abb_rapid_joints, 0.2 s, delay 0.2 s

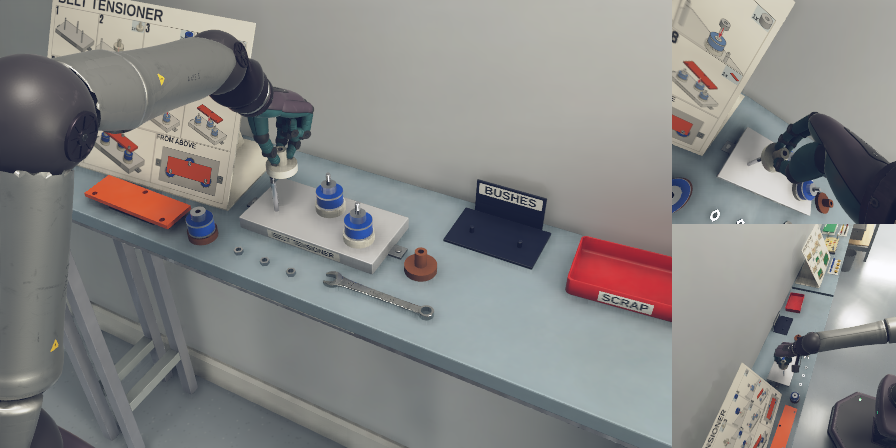R joints 17 23 31 90 -31 35 30, 624 63 1013, 0 0 -100, 100 -3 0, 9, tips 15 35 124, 24 58 125, 6 59 125, -10 43 56, -22 42 51. Torso joints 606. Base. Camera -100 -523 1641, 64 43 -64, 52 -85 -6
MoveAbsJ [16.7,23.4,30.6,90.3,-31.3,35.3,30.0], vmax, fine, tool0;
g_MoveTo 8.8;
Set_thumb [14.9,35.0,124.2];
Set_index [23.5,58.4,125.1];
Set_middle [5.9,59.2,125.1];
Set_ring [-10.0,43.3,55.8];
Set_little [-21.7,41.5,50.8];
Set_torso [605.9];
Set_base [0.0,0.0,0.0];

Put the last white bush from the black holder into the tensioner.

MoveAbsJ [15.4,23.7,30.7,92.2,-32.0,33.2,30.1], vmax, fine, tool0;
g_MoveTo 0.0;
Set_thumb [15.9,46.9,120.3];
Set_index [22.9,52.5,123.0];
Set_middle [5.8,53.3,122.5];
Set_ring [-10.1,43.5,55.6];
Set_little [-21.2,41.5,50.8];
Set_base [0.0,-0.1,0.0];
